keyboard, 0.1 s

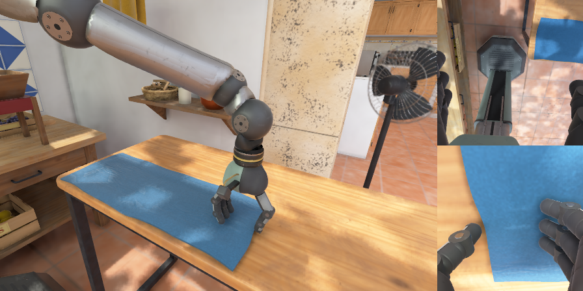R 61 357 420, -2 100 0, -86 -2 51, 62, tips 0 -41 145, 23 39 146, 0 39 147, -23 40 146. L -503 -175 847, 0 100 0, 85 0 -52, 126, tips 0 76 145, 23 -74 147, 0 -74 147, -23 -74 147. Camera 1154, 1 39 92, 100 -2 0

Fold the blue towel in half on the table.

-
